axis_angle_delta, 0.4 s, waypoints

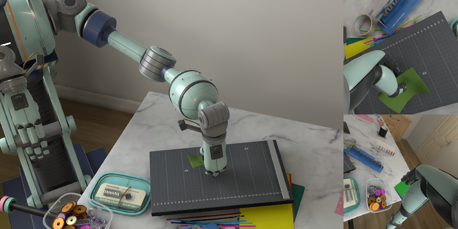R 515 11 1047, 0 0 -100, 100 0 0, 96, tips 15 -12 123, 21 106 124, 4 106 125, -13 107 122. L 610 433 836, -62 10 -78, -77 12 62, 6, tips 15 -39 122, 21 -59 124, 5 -61 124, -12 -58 121. Camera 1459 49 1891, -69 24 -68, 39 92 -8

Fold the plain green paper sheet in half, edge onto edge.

right position: 0.0 0.0 0.0
left position: 0.8 -0.1 -1.1; rotation: 0.50 -0.86 -0.12 0.3; gripper: 0.4; thumb: 0.0 -0.2 0.0; index: 0.0 0.1 0.0; middle: 0.0 0.0 0.0; ring: 0.0 0.1 0.0
